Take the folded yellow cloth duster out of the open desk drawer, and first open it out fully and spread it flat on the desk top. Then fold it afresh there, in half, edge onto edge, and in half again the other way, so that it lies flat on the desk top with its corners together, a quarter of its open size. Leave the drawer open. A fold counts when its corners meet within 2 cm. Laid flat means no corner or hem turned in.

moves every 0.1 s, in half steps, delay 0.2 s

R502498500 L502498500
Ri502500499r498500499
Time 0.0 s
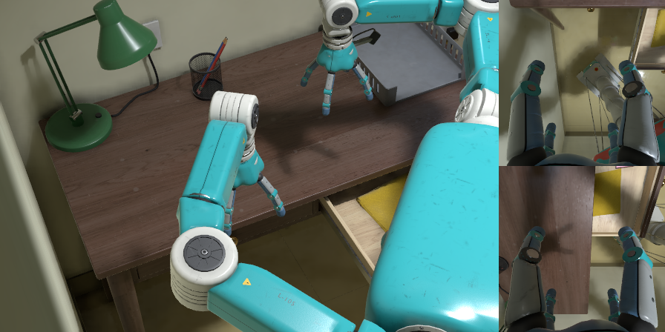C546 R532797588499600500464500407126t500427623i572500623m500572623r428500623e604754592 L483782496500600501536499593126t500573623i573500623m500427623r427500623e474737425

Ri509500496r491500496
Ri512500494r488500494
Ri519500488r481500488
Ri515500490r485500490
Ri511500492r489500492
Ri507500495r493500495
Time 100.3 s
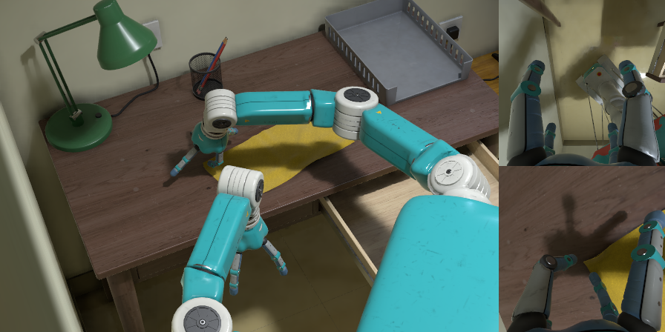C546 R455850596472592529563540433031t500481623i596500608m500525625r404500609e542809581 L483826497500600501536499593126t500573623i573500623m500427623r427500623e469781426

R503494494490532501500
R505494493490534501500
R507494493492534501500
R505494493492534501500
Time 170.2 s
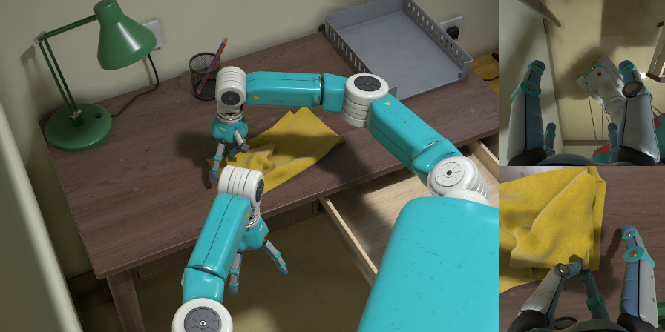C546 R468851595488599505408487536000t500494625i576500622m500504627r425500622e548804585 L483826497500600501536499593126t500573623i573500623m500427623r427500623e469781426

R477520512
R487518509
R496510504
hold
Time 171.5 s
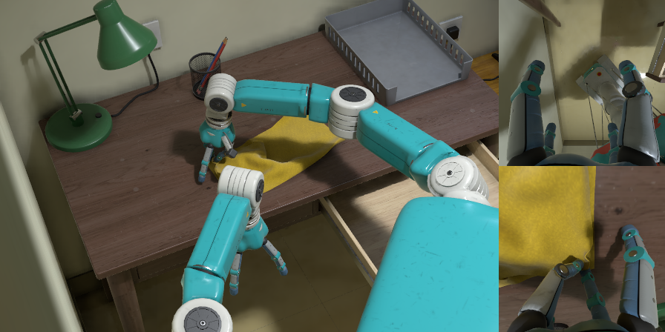C546 R461858600484598506408483536000t500494625i576500622m500504627r425500622e540807580 L483826497500600501536499593126t500573623i573500623m500427623r427500623e469781426

R498500496502500502500
R493500493502500504500
R491500491502500504500
R491500491500500504500
R491500491501500506500
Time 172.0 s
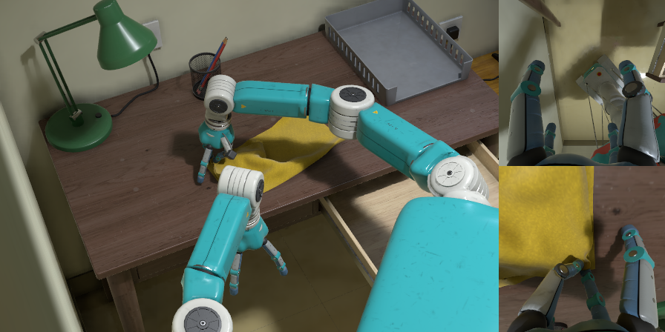C546 R460858599483598507409481536000t500494625i576500622m500504627r425500622e540807580 L483826497500600501536499593126t500573623i573500623m500427623r427500623e469781426

R491500491503500506500
R491500491502500504500
R491500491500500504500
hold
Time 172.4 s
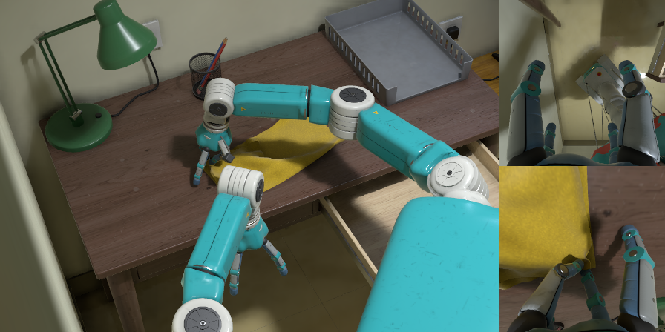C546 R457858597479597508409477536000t500495625i576500622m500504627r425500622e540808580 L483826497500600501536499593126t500573623i573500623m500427623r427500623e469781426

hold
hold
hold
hold
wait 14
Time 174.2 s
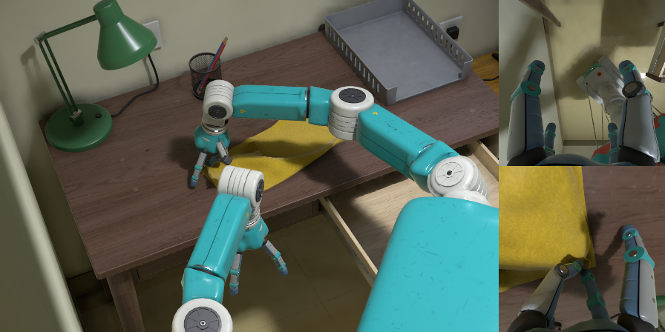C546 R456858596477597509410476536000t500495625i576500622m500504627r425500622e540808579 L483826497500600501536499593126t500573623i573500623m500427623r427500623e469781426

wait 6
R502498498
R502496498t500507495i505500497m500488493r495500497
Rt500496497i512500493m500505498r488500494
R500494500t500487499i515500491m500513497r485500491
Rt500487499i515500490m500518498r487500491
R502490498t500489500i511500492m500514497
R502482498t500496500m500507499r495500496
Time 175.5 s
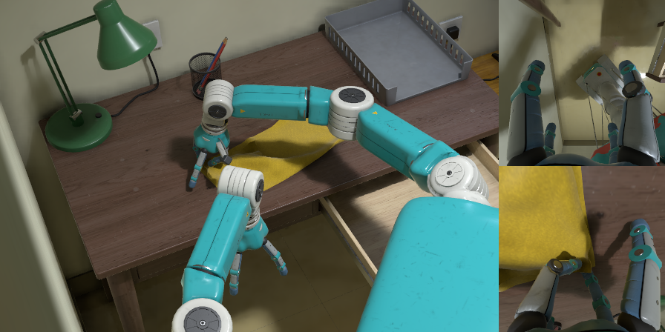C546 R456857596477597509410476536009t500487623i588500615m500509625r412500615e540808579 L483826497500600501536499593126t500573623i573500623m500427623r427500623e469781426

R502474500m500501499r495500496
R504466500t500501500
R506458501
R515454509500504500500r497500497
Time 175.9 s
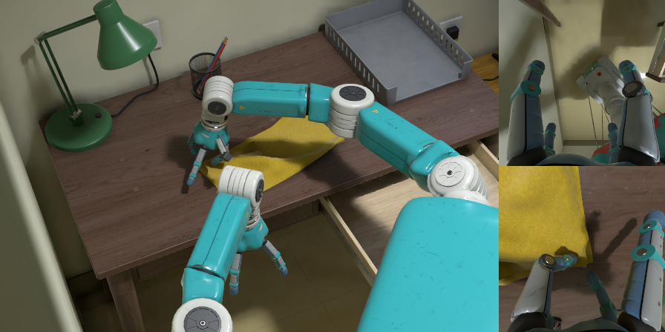C546 R456854596477597509410476536025t500480623i596500609m500519623r409500613e540806580 L483826497500600501536499593126t500573623i573500623m500427623r427500623e469781426

R528456515500510500500r497500497
R532468521498520498500
R535482525496530498500r498500498
R541490530496534498500
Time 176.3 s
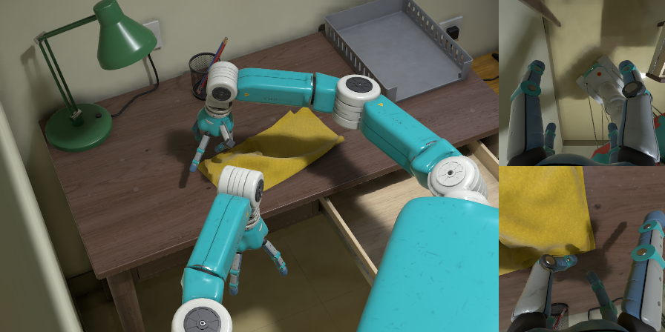C546 R460845599478597510412476541024t500481623i596500609m500519623r409500613e543802582 L483826497500600501536499593126t500573623i573500623m500427623r427500623e469781426

R548492535498534496500
R550492535498532496500r496500497
R550492535498534498500
R550490535496534498500
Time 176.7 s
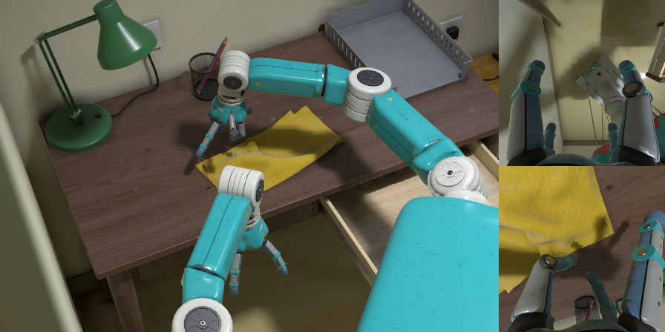C546 R469843606483598512424479562024t500481623i596500609m500519623r410500614e549800585 L483826497500600501536499593126t500573623i573500623m500427623r427500623e469781426

R548492535496534496500r497500497
R548494535496534496500r497500497
R548496537498532498500r497500497
R550498541498532498500
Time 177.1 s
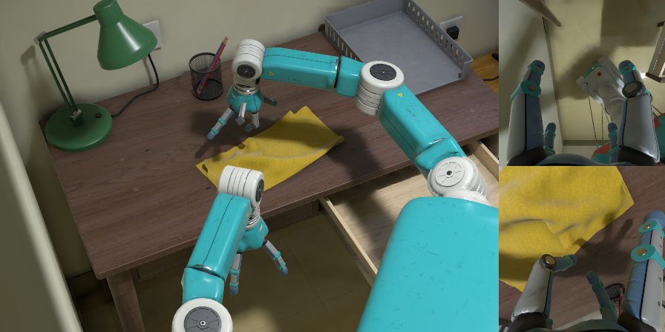C546 R480842614488598513443482580024t500481623i596500609m500519623r407500611e555799589 L483826497500600501536499593126t500573623i573500623m500427623r427500623e469781426

R553502543496534498500
R553506545496534498500
R553508545498534496500
R553508543498534496500
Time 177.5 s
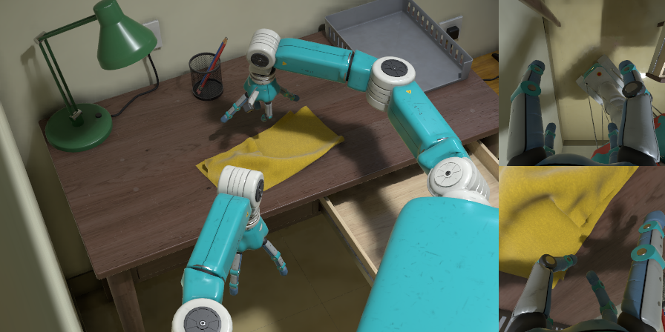C546 R491843623492599513465485592024t500481623i596500609m500519623r407500611e562798591 L483826497500600501536499593126t500573623i573500623m500427623r427500623e469781426

R551508543498532498500
R546508540498532498500
R539508532498530498500
R526516521498518498500
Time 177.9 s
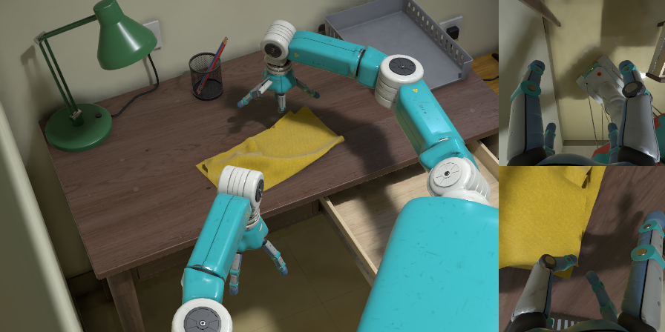C546 R502845633498599512489488599024t500481623i596500609m500519623r407500611e566798592 L483826497500600501536499593126t500573623i573500623m500427623r427500623e469781426

R515524511
R506518503
hold
hold
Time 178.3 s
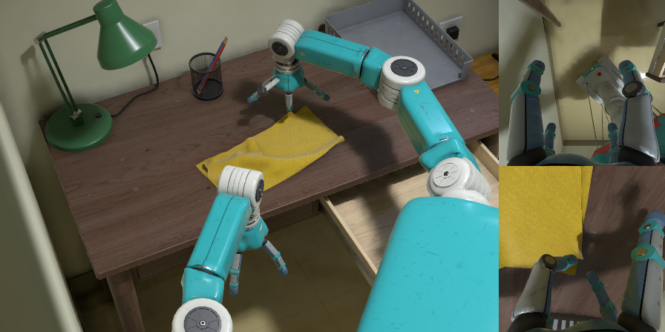C546 R507850637500599510500490599024t500481623i596500609m500519623r407500611e568800593 L483826497500600501536499593126t500573623i573500623m500427623r427500623e469781426

hold
R502500500498500500500
R502504500496500500500
R502506500496500500500
R502506500
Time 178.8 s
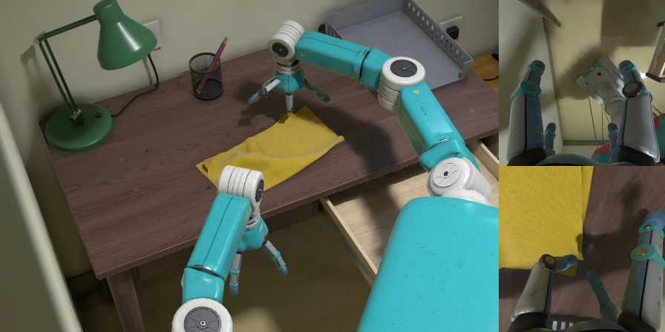C546 R507851637500600510500490600024t500481623i596500609m500519623r407500611e568800593 L483826497500600501536499593126t500573623i573500623m500427623r427500623e469781426

R502506500496500500500
R502506500
R500504502496500500500
R502504502496500500500
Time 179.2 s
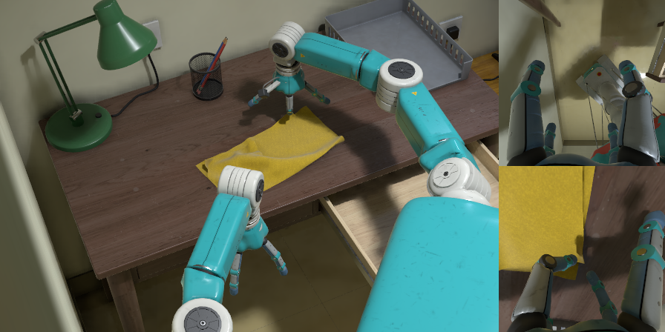C546 R507853637500600507500493600024t500481623i596500609m500519623r407500611e567801592 L483826497500600501536499593126t500573623i573500623m500427623r427500623e469781426

R502506500496500500500
R502506500
R502506500496500500500
R502504500
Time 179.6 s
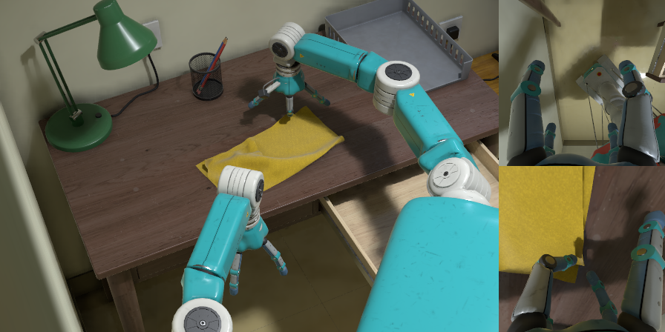C546 R507854638500600504500496600024t500481623i596500609m500519623r407500611e565802592 L483826497500600501536499593126t500573623i573500623m500427623r427500623e469781426

R502504500496500500500
R502506500496500500500
R500506500
R502504500498500500500
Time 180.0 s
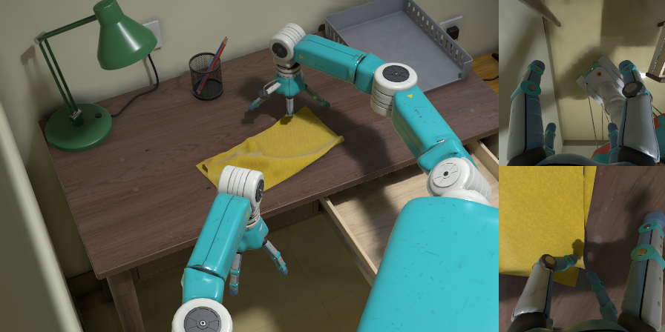C546 R507856638500600501500499600024t500481623i596500609m500519623r407500611e564803591 L483826497500600501536499593126t500573623i573500623m500427623r427500623e469781426

R502504500
R502506500
R502506500
R502506500
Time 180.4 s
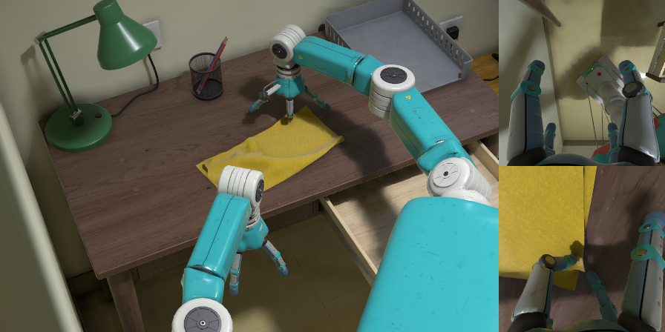C546 R507858638499600499500501600024t500481623i596500609m500519623r407500611e563804591 L483826497500600501536499593126t500573623i573500623m500427623r427500623e469781426

R502496500
R502496500
hold
hold
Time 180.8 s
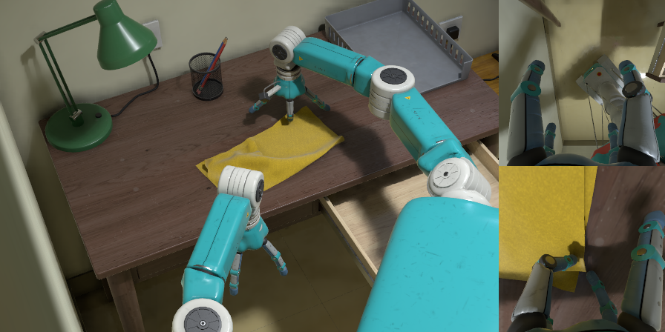C546 R507859638499600499500501600024t500482623i596500609m500519623r407500611e563804591 L483826497500600501536499593126t500573623i573500623m500427623r427500623e469781426

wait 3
Rt500504500m500496500
R500498498498500500500
R502498496t500504500m500495500
R501498494t500504500m500495500
R501498494t500504500m500495500
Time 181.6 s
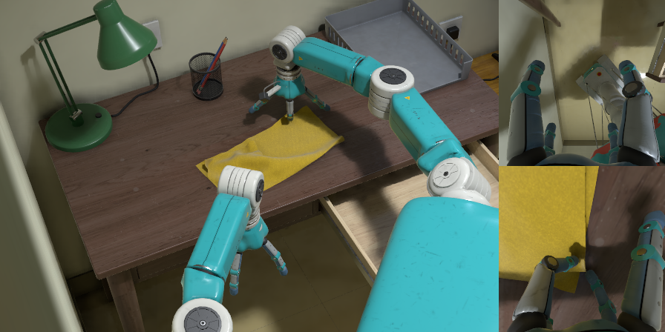C546 R507859638500600499500501600019t500484623i596500609m500517623r407500611e562804591 L483826497500600501536499593126t500573623i573500623m500427623r427500623e469781426

R501498494t500504500m500495500
R501498494502500500500t500504501m500495500
R501498492506500499500t500504501m500494500
R501498492512500499500t500504500m500494499
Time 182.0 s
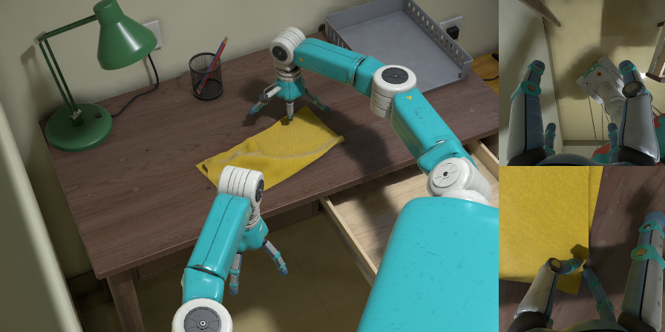C546 R507859636500600499500501600008t500490623i596500609m500511624r406500611e564804591 L483826497500600501536499593126t500573623i573500623m500427623r427500623e469781426

R501498492514500501500t500505500m500494500
R501498494510500501500t500505500m500493501
R502498496506500499500t500505500m500492501
Rt500506499m500491499
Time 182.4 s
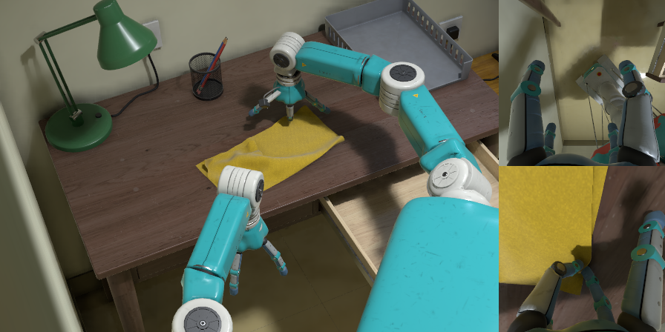C546 R507858635500600507500493600000t500494624i596500609m500508625r406500611e568804593 L483826497500600501536499593126t500573623i573500623m500427623r427500623e469781426

Rt500506497m500489496r498500498
Rt500510494i498500502m500483492r500500499
Rt500511493i494500505m500481491r503500503
Ri494500505r505500504
Ri494500505r505500504
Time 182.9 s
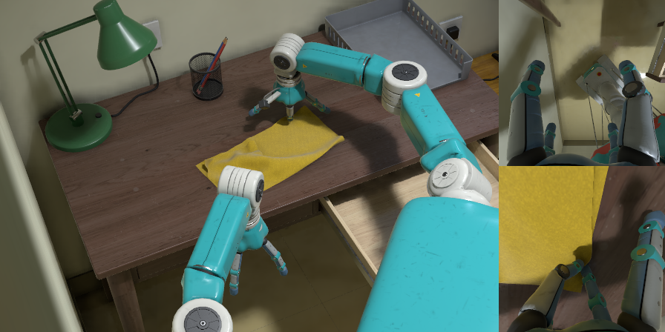C546 R507858635500600509500491600000t500494625i596500609m500505627r407500611e570803593 L483826497500600501536499593126t500573623i573500623m500427623r427500623e469781426

Ri495500504
Ri495500504m500484492r504500502
Rr503500502
R502498500i497500502
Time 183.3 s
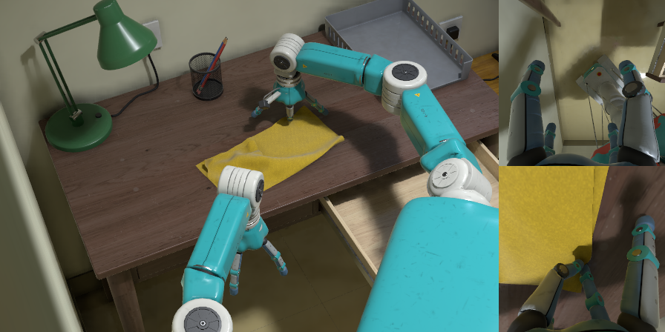C546 R507858635500600509500491600000t500494625i589500614m500503627r412500616e570803593 L483826497500600501536499593126t500573623i573500623m500427623r427500623e469781426

R504492502r504500502
R508486503r503500502
R513482505500502500500i499500501
R517486504502508500500r503500501
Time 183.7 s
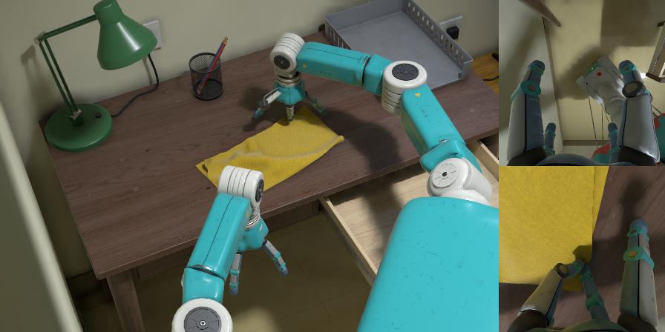C546 R507858635500600509500491600000t500494625i585500618m500503627r416500618e570803593 L483826497500600501536499593126t500573623i573500623m500427623r427500623e469781426

R521494508502512500500r501500500
R523498510502512500500r501500500
R523498508502512500500i501500499r503500501
R523498508500512500500i501500499r504500502
